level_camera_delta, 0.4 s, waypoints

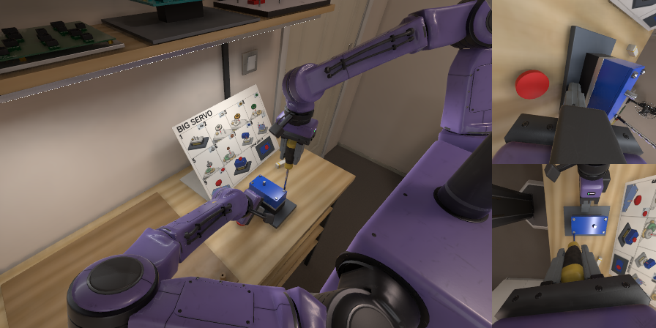R 128 421 486, 0 100 0, -85 0 53, 30. L 48 634 459, 42 77 47, 52 -64 57, 0. Base. Camera 1523, 0 68 73, 100 -1 0

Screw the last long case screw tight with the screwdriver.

R500495500500394500491 L500504500499500500500 B500500500
